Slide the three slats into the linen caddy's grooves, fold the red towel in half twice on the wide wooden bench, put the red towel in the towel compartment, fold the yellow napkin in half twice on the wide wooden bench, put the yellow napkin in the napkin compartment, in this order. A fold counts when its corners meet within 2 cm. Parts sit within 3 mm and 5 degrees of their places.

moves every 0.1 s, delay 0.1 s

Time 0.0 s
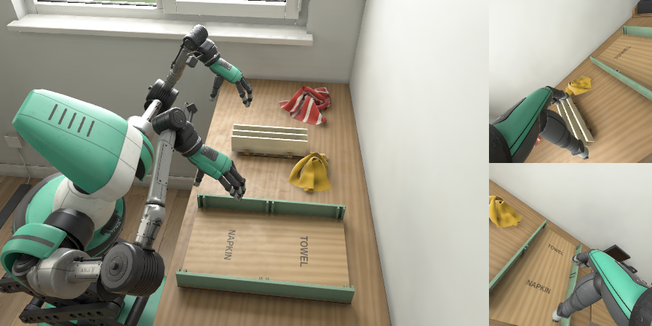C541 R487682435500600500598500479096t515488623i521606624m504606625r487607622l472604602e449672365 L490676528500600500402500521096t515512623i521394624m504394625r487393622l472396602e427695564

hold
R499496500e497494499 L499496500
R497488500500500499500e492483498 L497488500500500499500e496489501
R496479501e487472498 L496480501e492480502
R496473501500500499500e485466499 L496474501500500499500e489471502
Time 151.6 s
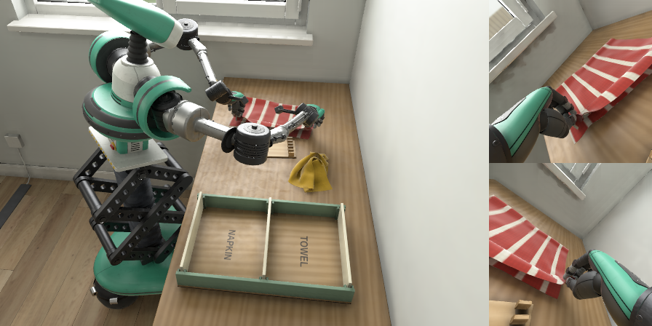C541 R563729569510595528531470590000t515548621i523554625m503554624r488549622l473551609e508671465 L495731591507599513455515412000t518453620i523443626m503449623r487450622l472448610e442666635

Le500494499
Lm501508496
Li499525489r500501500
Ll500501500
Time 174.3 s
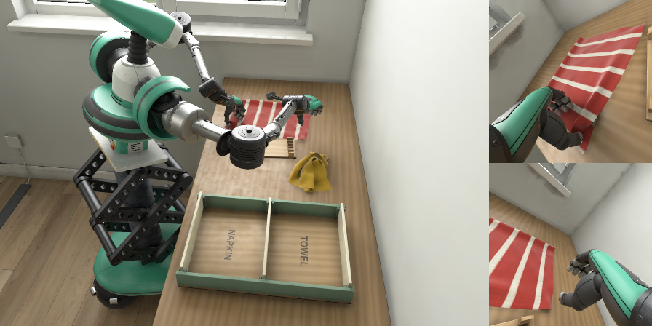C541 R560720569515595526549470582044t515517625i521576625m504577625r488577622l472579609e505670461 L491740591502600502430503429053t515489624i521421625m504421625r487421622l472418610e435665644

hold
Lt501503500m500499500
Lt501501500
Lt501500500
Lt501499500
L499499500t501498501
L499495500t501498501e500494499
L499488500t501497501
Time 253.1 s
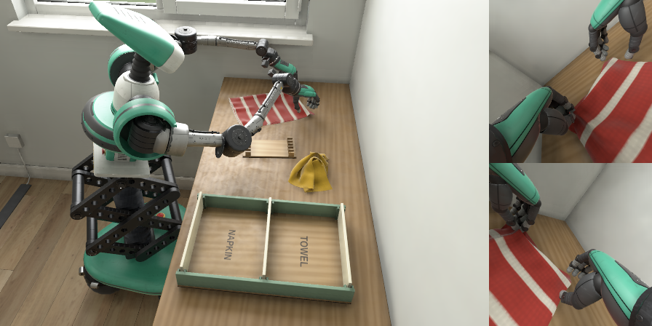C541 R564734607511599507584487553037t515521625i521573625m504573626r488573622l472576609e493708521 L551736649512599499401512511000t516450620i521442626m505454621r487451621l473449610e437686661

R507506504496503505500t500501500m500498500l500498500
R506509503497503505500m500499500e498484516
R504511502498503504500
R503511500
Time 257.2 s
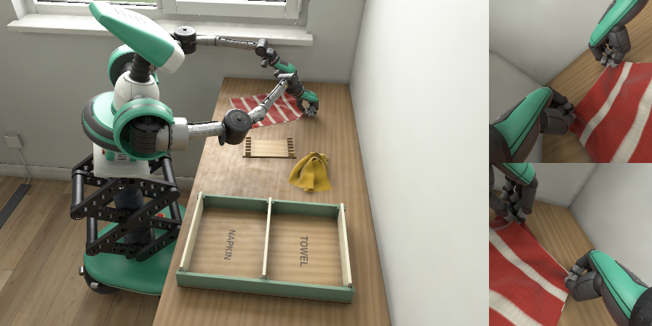C541 R565740607504600502587495549000t518547620i516561625m504557624r488553622l472555609e494700523 L550735648513599499401513511000t516450620i521442626m505454621r487451621l473449610e437686662

R498490499502499497500 L497494500
R497489499502499497500m501490495 L497494500499500498500
R497489498502499497500i504475490 L497494500
R497491498502499497500m501489495 L498495499500500499500
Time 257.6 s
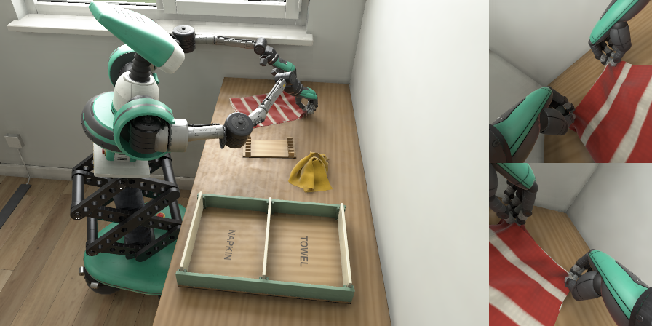C541 R564735607510599506586489550000t519548620i517562625m504557625r488553622l472555609e496701518 L549733648515599498402515511000t516450620i521442626m505454621r487451621l473449610e435685663

R498493498501499497500r500499500 L498495499500500499500
R498495500501499498500i497474489l500499500 L498496499
R499497500t497526484 L499497499
hold
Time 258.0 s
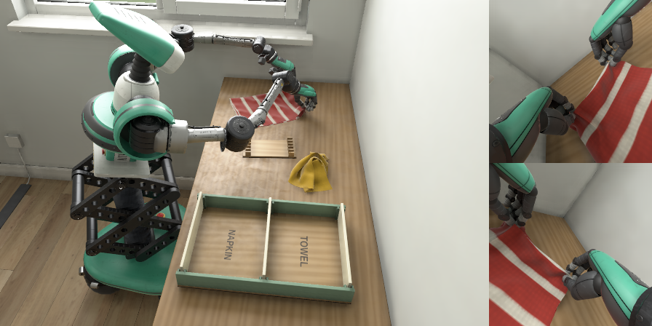C541 R563733607513599507585485551000t523548620i522562626m505554624r488552622l472554609e497701516 L548731648516599498402516511000t516450620i521442626m505454621r487451621l473449610e434685664

Ri498473489r500499500
hold
Rm500492496
Rt499526484l501499500
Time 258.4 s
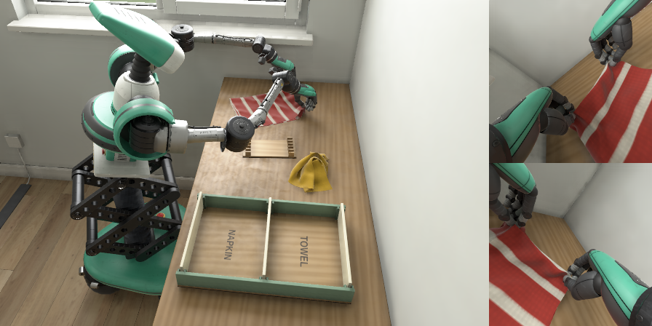C541 R563733607513599507585485551000t522548620i519562626m504553623r488551622l472553609e497701516 L549731648516599498402516511000t516450620i521442626m505454621r487451621l473449610e434685664

hold
hold
R500499501
R502500501 L500500500
R504501501 L500501500
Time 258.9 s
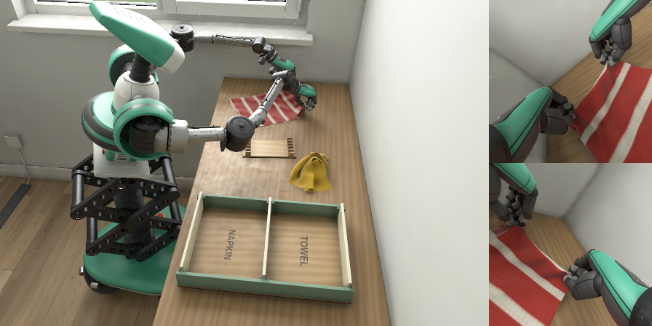C541 R564733607513599507585486551000t522548620i519562626m504553623r488551622l473553609e496701517 L549731648516599498402516511000t516450620i521442626m505454621r487451621l473449610e434685664

R506503502499500501500 L500502500
R505504502499500502500 L501503500500500501500
R503506501499501502500 L501504501
R501507499498501503500 L501504500500500501500
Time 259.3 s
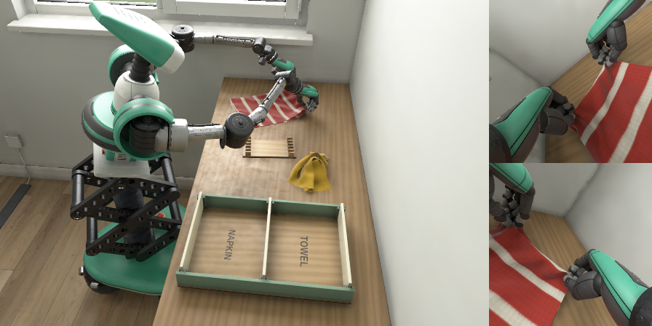C541 R566735608510599506585488551000t522548620i519562626m504553623r488551622l473553609e495700520 L549733648515599498402515511000t516450620i521442626m505454621r487451621l473449610e435686663

R498507499498501503500 L502504500
R497506499499501503500 L502504500500500501500
R496507499499501503500 L501504499
R497508499498500503500 L501504500501500501500
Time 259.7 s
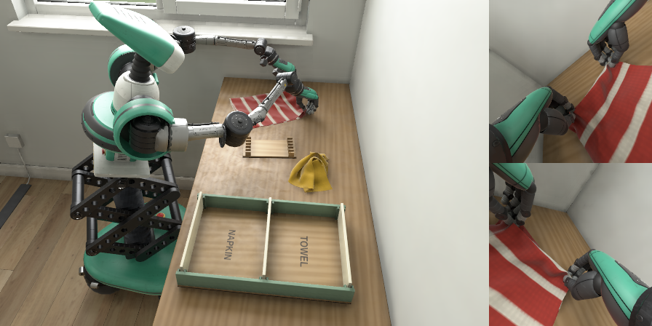C541 R564738607505600504586494550000t522548620i519562626m504552623r488551622l473553609e495700522 L550735648513599498402514511000t516450620i521442626m505454621r487451621l473449610e436686663

R497508500498500503500 L502504501
R497506500498501502500 L502503501500500501500
R498505499
R500504498499500501500t498523488i501475490m501494498r500501500l500501500 L500500500
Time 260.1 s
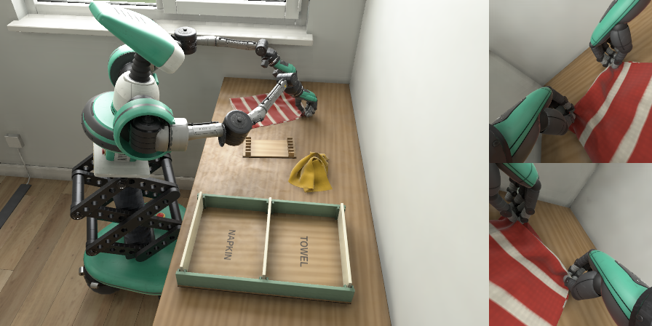C541 R563740607503600501587497550000t522548620i519562626m504552623r488551622l473553609e494700523 L550736648512599499401512511000t516450620i521442626m505454621r487451621l473449610e437687662

R501505499t496509497i501484495m500499500r500503500l500503500
R502505499t494490503i503495498m500506501r500508500l500508500
R503504499t494487504i505497499m500506501r500506500l500505500
R503505500t491481505i503500499m500510502r500509500l499508500
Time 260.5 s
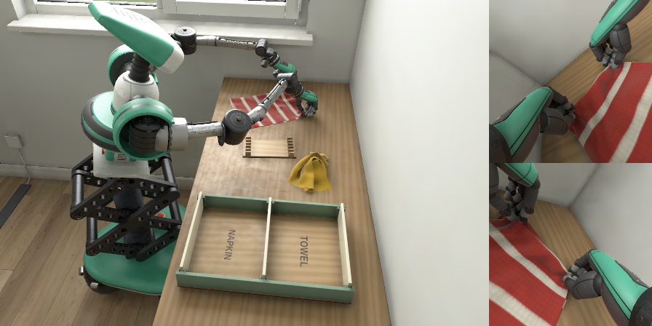C541 R564740607503600501587497550001t520542622i520560625m504556624r488557622l473559609e494700524 L550736648512599499401512511000t516450620i521442626m505454621r487451621l473449610e437687662

R502505501499500502500t493485503i502501500m500506502r500504500l500505500
R502505501t494482502i502506500m500507501r500507500l500507500
R503505499t495483501i501506500m500504500r500503500l500504500
R503505499t496483501i501508500m500507500r500505500l500505500e500497500
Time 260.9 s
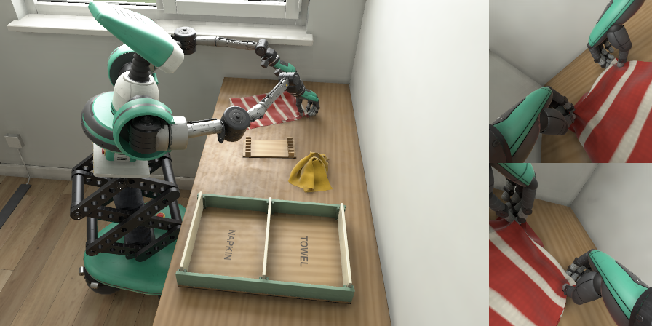C541 R565740608501600500587499550018t514530624i522563625m504564625r488564622l472566609e493699527 L550736649512599499401512511000t516450620i521442626m505454621r487451621l473449610e437687662

Rt498486500i500507500m500506500l500503500
R502505499t499484500i500509500m500509500r500506500l500506500
R502505500t500487500i499507500r500503500l500503500e499497502
R503505500t501484500i499511500m500511500r500508500l500508500
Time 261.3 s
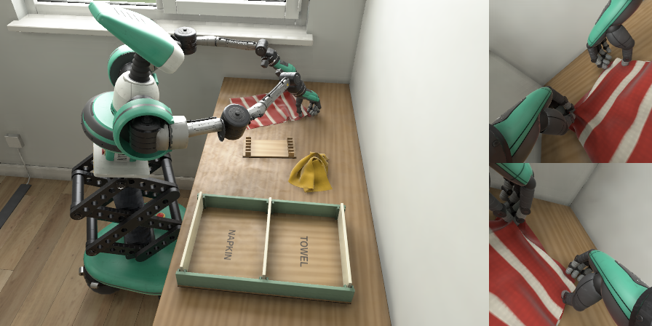C541 R566740608501600500587499550041t512517623i522573625m504573625r488570622l472571609e493697528 L550736648512599499401512511000t516450620i521442626m505454621r487451621l473449610e437687662

R503505500i499509500m500509500r500505500
R502503500t502489500i499509500m500509500r500506500l500506500e501497500
R501500500t502498501i500501500m500501500r500501500l500501500
R500495499501499498500t503515500i500492500m500495500r500498500l500498500
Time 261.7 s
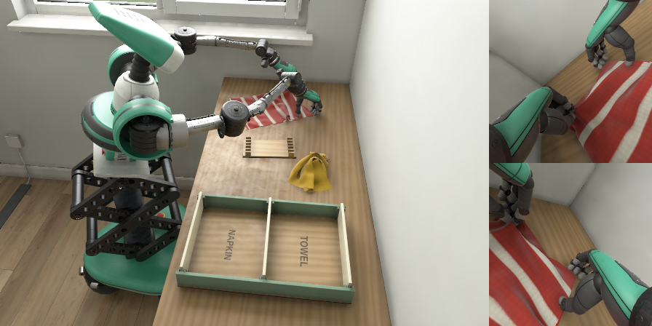C541 R567740608500600500587500550058t514509624i521582625m504581625r488575622l472578610e493695529 L550736648512599499401512511000t516450620i521442626m505454621r487451621l473449610e437687662

R498489500502498496500t503531496i500484499m500489499
R497485498503498496500t501501500i500499500m500499500r500504500l500504500
R495484497503497496500t500495501i500502501m500500501r500503500l500503500
R494485496503496495500t499485502i500509501m500506501r500506500l500505500e508498477
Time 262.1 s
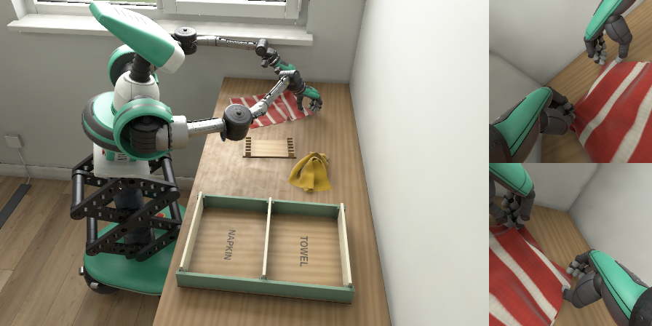C541 R565734607507600504584492553042t515519624i521576625m504576625r488577622l472579610e496695521 L550736649512599499401512511000t516450620i521442626m505454621r487451621l473449610e437687662

R494487496503495495500t499497500i500501500m500501500r500501500l500500499
R494488497503496496500t500497500i500503500m500503500r500503500l500503500
R495492498502497498500t500498500
R498495498501498499500
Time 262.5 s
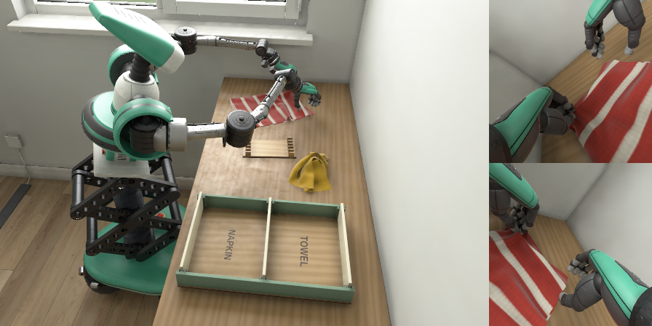C541 R563730606512599508581486557049t515515624i521579625m504579626r488580622l472582609e498695513 L550736648512599499401512511000t516450620i521442626m505454621r487451621l473449610e437687662

hold
R500499500
hold
hold
R497499499
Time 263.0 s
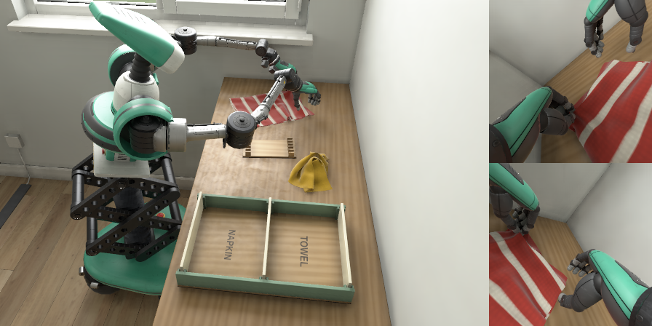C541 R563729606512599508580485558049t515515624i521579626m504580626r488580622l472582610e498695513 L550736649512599499401512511000t516450620i521442626m505454621r487451621l473449610e437687662

R493499497500499500500t500501500i500499500m500499500r500499500l501499500
R486498495500498501500
R478496493499497501500l500501500
R471495489499496502500t500503500i500498500m500499500r500498500l500498500
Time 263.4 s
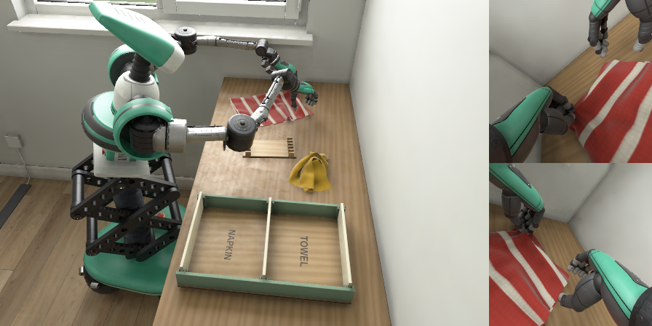C541 R558729604511599508579486560048t515515624i521578626m504579626r488579622l473582610e499696508 L550736649512599499401512511000t516450620i521442626m505454621r487451621l473449610e437687662

R465494487499495502500t500508499i500496499m500498499r500498500l500497500
R462495486498495502500t500503500i500498500m500499500r500498500e502499475
R462497486498496503500t500507499i500496499m500497499r500498500l500497500
R462499487498497503500t500499500i500500501m500500501
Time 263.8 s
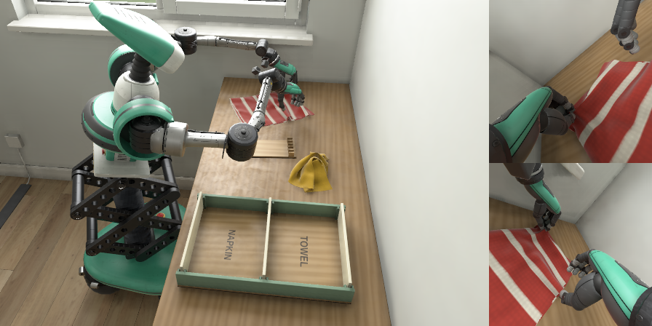C541 R542727598508599507575489565040t515521624i521575625m504577625r488577622l473579610e500696497 L550736648512599499401512511000t516450620i521442626m505454621r487451621l473449610e437687662

R461500488498499503500t500504500i500497500m500499500r500497500l500498500
R460501490498500503500t500498500i500500501m500498500r500498500
R460502491498501502500t500502500i500498499m500499499r500497500l500498500e499499490
R460503491498501502500t500506499i500496499m500497499
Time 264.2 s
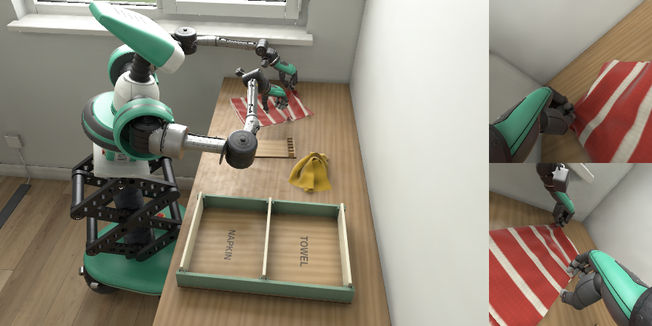C541 R523727593506600505575493565037t515522624i521573625m504575625r488574622l472576610e500697490 L550736649512599499401512511000t516450620i521442626m505454621r487451621l473449610e437687662

R459502491498501503500t500499500i500499499m500500501
R464506492498501503500t500503500i500497500m500499500
R471511494497501502500t500496501i500501501m500499501
R479513496498501502500t500502500e500502501
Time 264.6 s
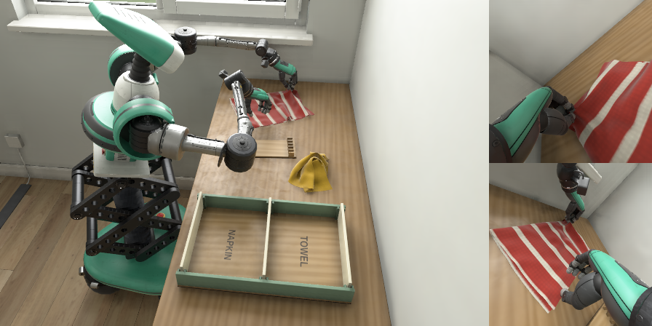C541 R510730590503600502577496564033t515524624i521571625m504574625r488573622l472575610e499699489 L550736648512599499401512511000t516450620i521442626m505454621r487451621l473449610e437687662

R486510498499501502500t500497500m500498500
R493506499t500498500
hold
hold
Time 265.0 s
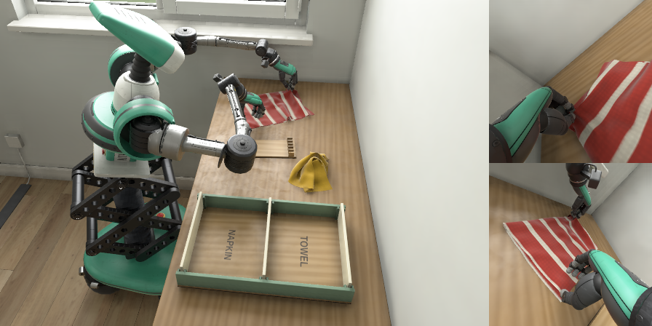C541 R506733589501600501577498564035t515522624i521572626m504572625r488573622l472575610e499699488 L550736649512599499401512511000t516450620i521442626m505454621r487451621l473449610e437687662

hold
R501500501500500499500
R503501501501500498500
R505503501503500496500
R506504501504500495500
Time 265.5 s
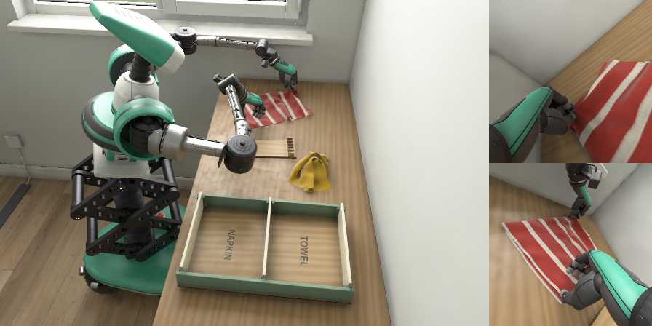C541 R507734589505600503577494563035t515522624i521572626m504572625r488573622l472575610e499700488 L550736649512599499401512511000t516450620i521442626m505454621r487451621l473449610e437687662

R507504501504500495500
R507504501504500495500
R507505501505500495500
R506505501504500495500
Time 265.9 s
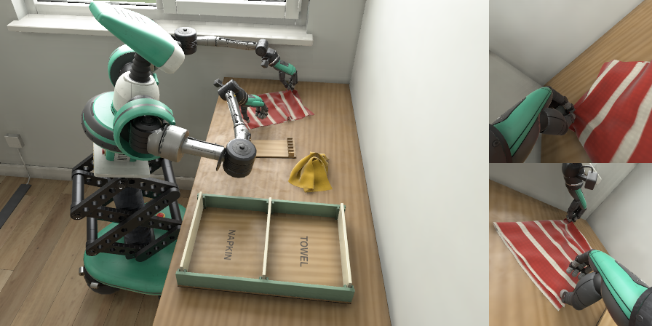C541 R511736590512599510576485563035t515522624i521572626m504572625r488573622l472575610e498702485 L550736649512599499401512511000t516450620i521442626m505454621r487451621l473449610e437687662

R503507501503500496500
R501509501
R500507500
R500504500
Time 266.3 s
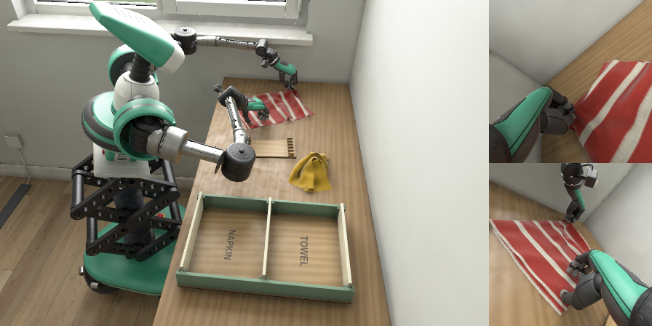C541 R512739591515598513576480562035t515522624i521572626m504572625r488573622l472575610e497705484 L550736648512599499401512511000t516450620i521442626m505454621r487451621l473449610e437687662

hold
hold
Rt500499501
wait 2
R499503499
R498503499
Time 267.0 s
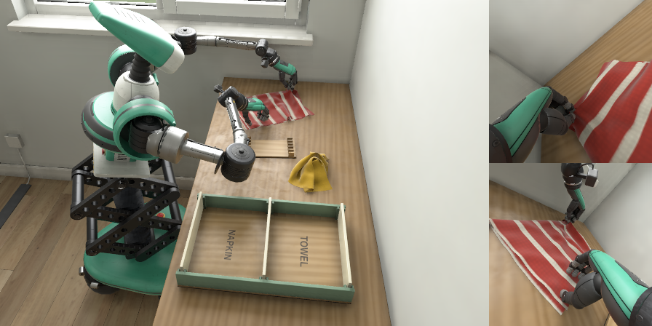C541 R512739591515598513576480562035t515522625i521572626m504572625r488573622l472575610e497705484 L550736648512599499401512511000t516450620i521442626m505454621r487451621l473449610e437687662

R497503498
R496503498t500497500
R495502498
R494502498t501495500
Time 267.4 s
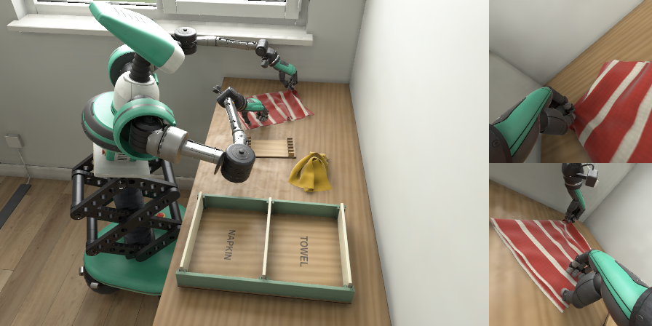C541 R511739590515598513576480562032t515524624i521572626m504572625r488573622l472575610e497705484 L550736648512599499401512511000t516450620i521442626m505454621r487451621l473449610e437687662

R495502498t501494501
Rt501494501
R498502499t501494501
Rt500493501
hold
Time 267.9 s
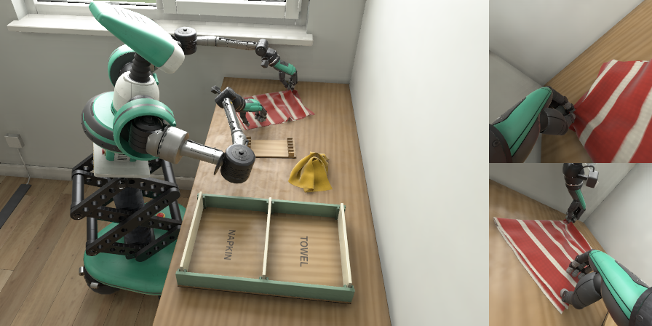C541 R509739590515598513576480562034t515523624i521572626m504572625r488573622l472575610e497705483 L550736649512599499401512511000t516450620i521442626m505454621r487451621l473449610e437687662

hold
R499500500t500493501
R499497500
R500493500500499500500t500494501
R500489501500497500500t500495500i500501500m500501500r500501500
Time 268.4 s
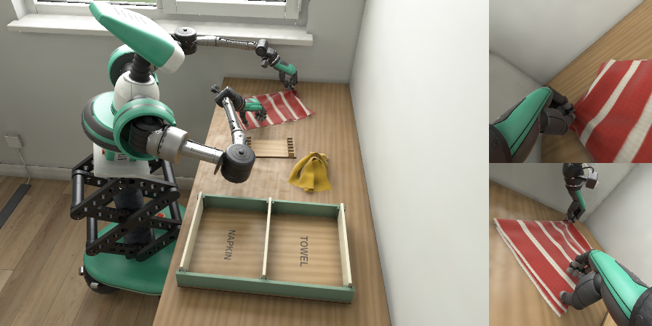C541 R509737590515598513575480563040t515516625i521572626m504572625r488573622l472575610e497705483 L550736649512599499401512511000t516450620i521442626m505454621r487451621l473449610e437687662

R498491500499493500500t500501499e501491496
R496496500498488501500t500503499i500502500m500502500r500502500l500501500
R495499499498485501500
R495500499498485501500i500502500m500502500r500502500l500502500
